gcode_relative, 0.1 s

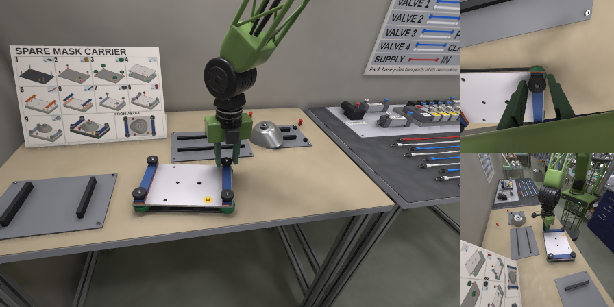R 792 196 45, -1 -1 -100, -40 -91 1, 37. Base. Camera 403 526 446, 61 -54 -58, -63 -78 6

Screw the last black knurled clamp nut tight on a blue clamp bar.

G91 G1 X0.7 Y0.1 Z0.0 A0.0 B-0.1 C8.9 S36.6
